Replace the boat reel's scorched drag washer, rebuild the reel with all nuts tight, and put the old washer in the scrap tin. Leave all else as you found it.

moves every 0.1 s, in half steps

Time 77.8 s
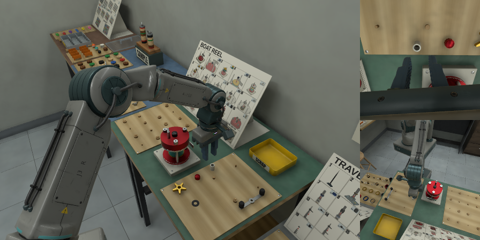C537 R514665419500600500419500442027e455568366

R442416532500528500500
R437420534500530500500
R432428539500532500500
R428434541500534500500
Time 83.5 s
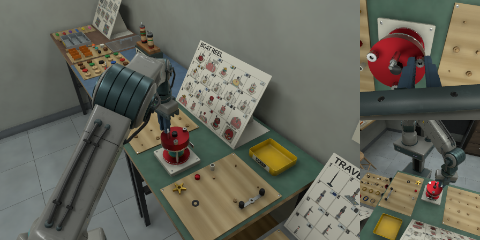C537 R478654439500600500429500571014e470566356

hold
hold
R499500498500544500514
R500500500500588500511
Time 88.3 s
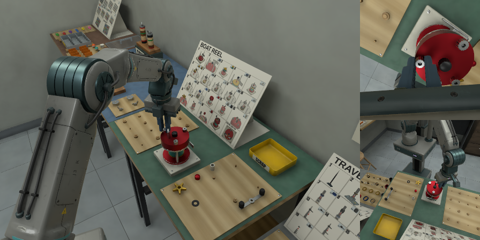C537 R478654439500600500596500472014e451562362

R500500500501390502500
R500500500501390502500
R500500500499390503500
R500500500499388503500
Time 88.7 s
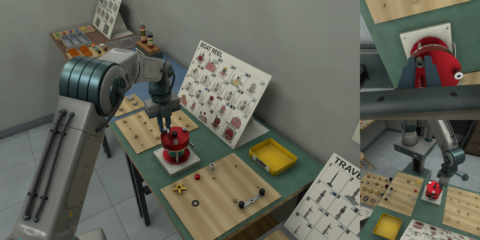C537 R478654439500600500588500548014e457562360

R500500500501388502500
R500500500501390502500
R500500500501390502500
R500500500501390502500
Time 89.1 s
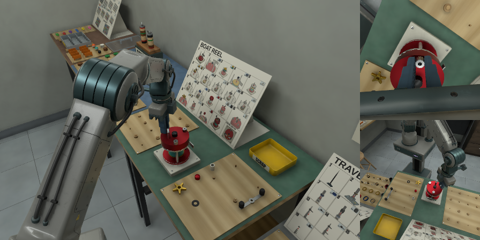C537 R478654439500600500528500596014e463563358

R500500500499388503500e523508493
R500500500501388502500
R500500500501390502500
R500500500501398502500
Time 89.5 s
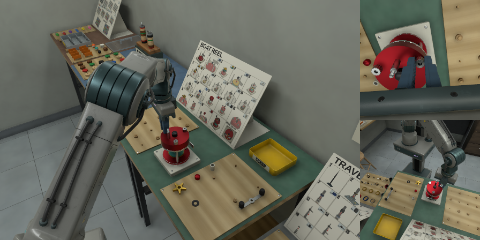C537 R478654439500600500451500587014e468565357

R500500500501432502500
hold
hold
R500500500500500500500
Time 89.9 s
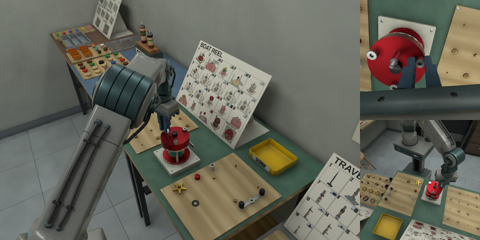C537 R478654439500600500428500569014e470566356

R500500500500508500515
R500500500500544500511
R500500500500584500500
R499498498500606500500
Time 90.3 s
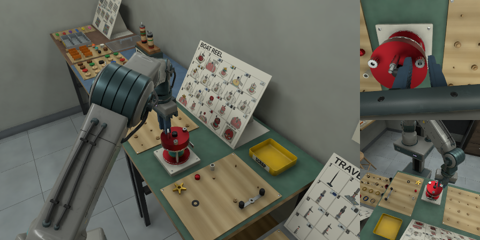C537 R478654439500600500451500587025e468565357

R499498498499610498500
R500498500499610498500
R500500500500612500500
R500500500500612500500
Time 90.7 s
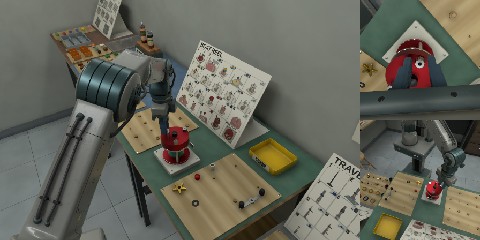C537 R478654439500600500527500596025e463563358

R500500500499610498500
R500500500499610498500
R502500499499610498500
R501500497500612500500
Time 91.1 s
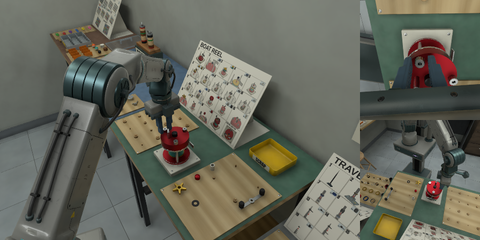C537 R478654439500600500587500549025e457562360

R500500500500612500500
R500500500500610500500
R500498500499610498500e466500512
R500498500499610498500
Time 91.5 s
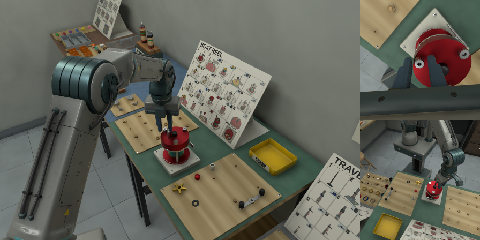C537 R478654439500600500596500473025e452562362

R498500501500610500500
R500500500500610500500
R501500497500612500500
R500500500499612498500
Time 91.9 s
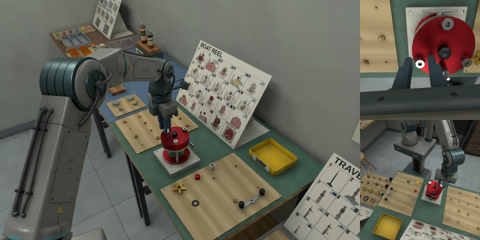C537 R478654439500600500549500413025e446562363

R500500500499610498500
R500500500500610500500
R499500498500610500500
R501500497500610500500
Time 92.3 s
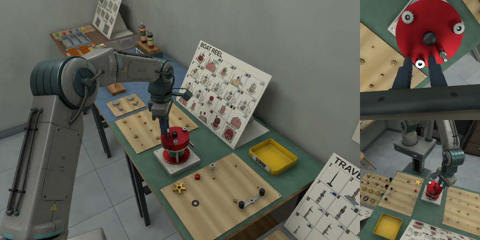C537 R478654439500600500473500404025e441563365

R500500500499610498500e467510514
R500500500499612498500
R498500501500612500500
R500498500500610500500
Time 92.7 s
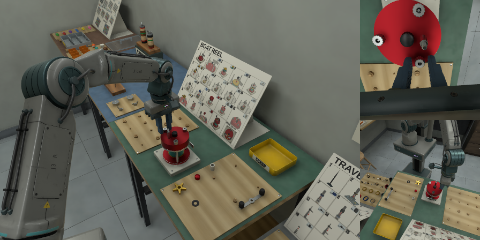C537 R478654439500600500413500451025e434565368

R502498499500602500500
R500500500499568498500
hold
R500500500500504500500
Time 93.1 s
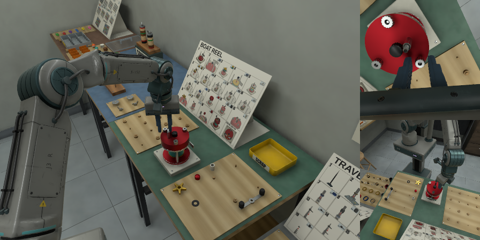C537 R478654439500600500400500498025e431567369

hold
R500498500500500500475
hold
hold
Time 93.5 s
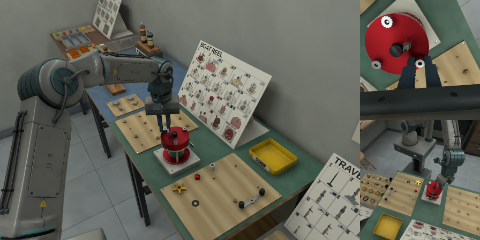C537 R478654439500600500400500498014e431567369

hold
R502498499500492500500
R502500499500456500500
R500500500500416500500
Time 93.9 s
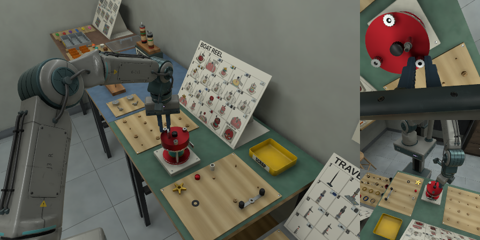C537 R478654439500600500401500487014e432566369

R500500500501394502500
R500500500501390502500
R500500500501390502500
R500500500501388502500e523492492
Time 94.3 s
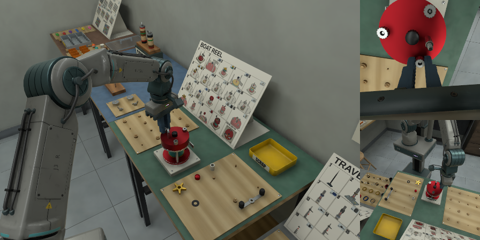C537 R478654439500600500437500422014e437564367

R500500500501388502500
R500500500501390502500
R500500500501390502500
R502500499499390503500
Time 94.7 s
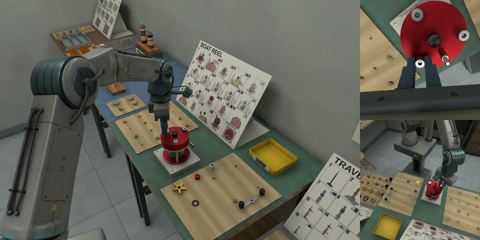C537 R478654439500600500511500401014e442562365

R500500500499388503500
R500500500501388502500
R500500500501390502500
R500500500501390502500
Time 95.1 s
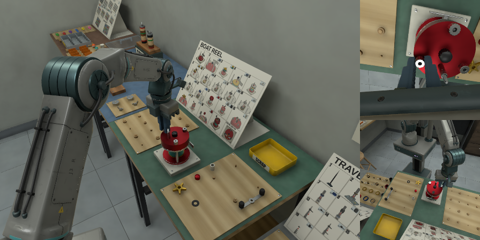C537 R478654439500600500578500438014e449562363

R500500500501390502500
R500500500501388502500
R500500500501388502500
R500500500501390502500
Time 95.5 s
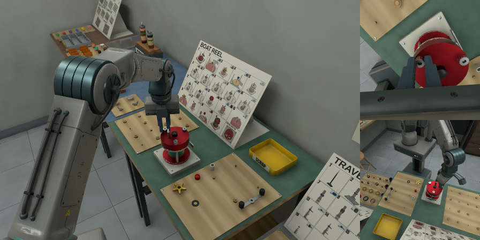C537 R478654439500600500599500512014e454562360

R500500500501390502500e523504493
R500500500501390502500
R500500500501388502500
R500500500499388503500
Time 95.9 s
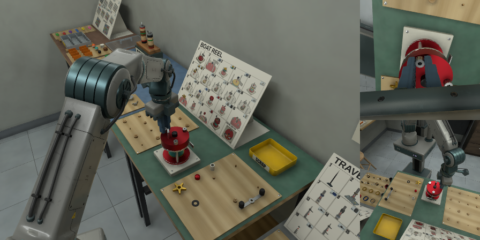C537 R478654439500600500562500578014e459562359

R500500500499390503500
R500500500501390502500
R500500500501390502500
R500500500501388502500
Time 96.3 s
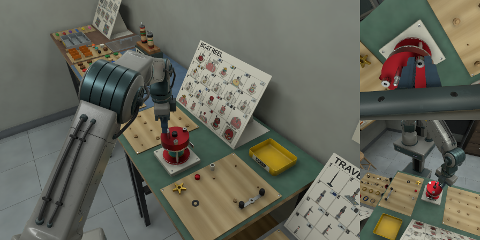C537 R478654439500600500489500599014e466564357

R500500500501388502500
R499500498501396502500
R499500498501434502500
R499500498500474500500
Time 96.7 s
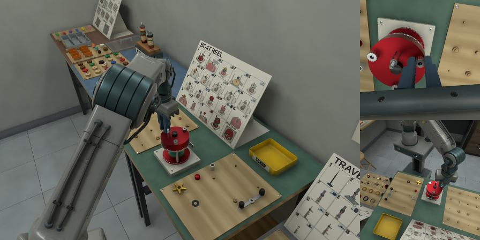C537 R478654439500600500429500571014e471566356

hold
hold
R500500500500544500515
R500500500500588500511
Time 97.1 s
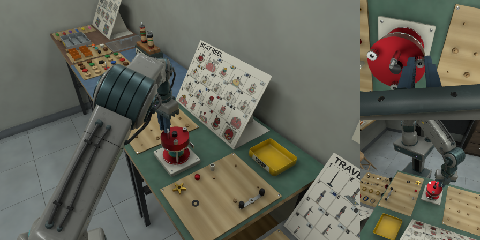C537 R478654439500600500435500576016e470566356

R500500500500610500500
R500500500500612500500
R500498500499612498500e465490510
R500498500499610498500
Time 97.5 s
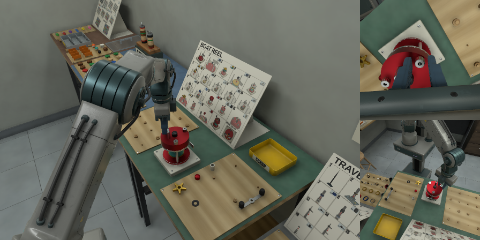C537 R478654439500600500508500600025e464564358

R498498501500610500500
R502500499500610500500
R499500498500610500500
R500500500499610498500
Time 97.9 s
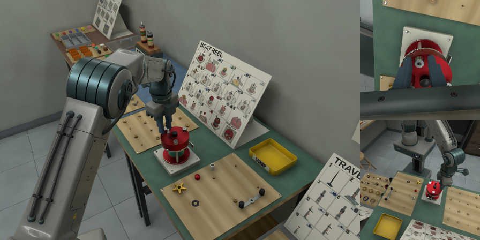C537 R478654439500600500575500566025e459562359

R500500500499612498500
R500500500500612500500
R500500500500610500500
R501500497500610500500
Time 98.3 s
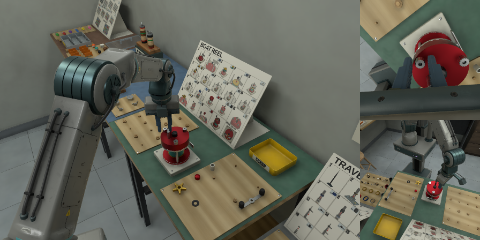C537 R478654439500600500600500493025e453562361

R500500500499610498500
R500500500499612498500e467502514
R500500500500610500500
R500500500500610500500
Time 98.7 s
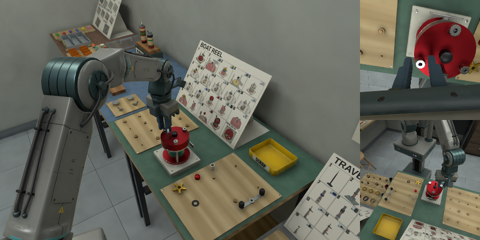C537 R478654439500600500565500424025e447562363

R502500499500610500500
R500500500500612500500
R499500498500612500500
R499498498499610498500
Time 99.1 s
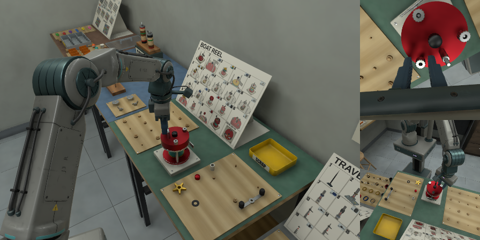C537 R478654439500600500492500400025e442563365

R500498500499610498500
R500500500500604500500
R502500499500568500500
hold
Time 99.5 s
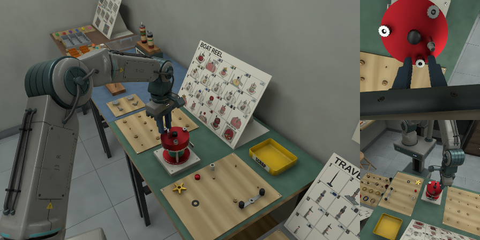C537 R478654439500600500432500427025e437564367

R500500500500504500500
hold
R500500500500500500475
hold
